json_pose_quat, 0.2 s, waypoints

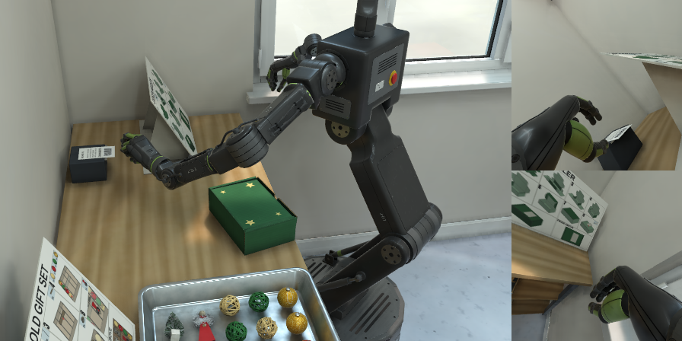R 431 -135 953, 13 5 -99, 92 36 14, 6, tips 14 36 125, 21 57 125, 4 58 125, -13 58 122, -28 60 110. L 504 530 926, 87 -3 -49, -49 2 -87, 35, tips 15 -22 124, 23 -72 125, 6 -72 125, -10 -40 66, -21 -39 60. Base. Camera -762 1539 1791, 52 -69 -51, -79 -62 2
{"right": {"position": [0.431, -0.135, 0.953], "rotation": [0.041, 0.562, 0.824, 0.055], "gripper": 0.006, "thumb": [0.014, 0.036, 0.125], "index": [0.021, 0.057, 0.125], "middle": [0.004, 0.058, 0.125], "ring": [-0.013, 0.058, 0.122], "little": [-0.028, 0.060, 0.110]}, "left": {"position": [0.504, 0.530, 0.926], "rotation": [0.352, -0.600, 0.622, -0.361], "gripper": 0.035, "thumb": [0.015, -0.022, 0.124], "index": [0.023, -0.072, 0.125], "middle": [0.006, -0.072, 0.125], "ring": [-0.010, -0.040, 0.066], "little": [-0.021, -0.039, 0.060]}, "base": [0.000, 0.000, 0.000]}

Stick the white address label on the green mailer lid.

{"right": {"position": [0.431, -0.135, 0.952], "rotation": [0.041, 0.562, 0.824, 0.056], "thumb": [0.015, 0.036, 0.125], "index": [0.021, 0.058, 0.126], "middle": [0.004, 0.057, 0.125]}, "left": {"position": [0.519, 0.530, 0.910], "rotation": [0.356, -0.600, 0.616, -0.366], "thumb": [0.015, -0.021, 0.124], "little": [-0.021, -0.039, 0.059]}, "base": [0.000, 0.000, -0.001]}
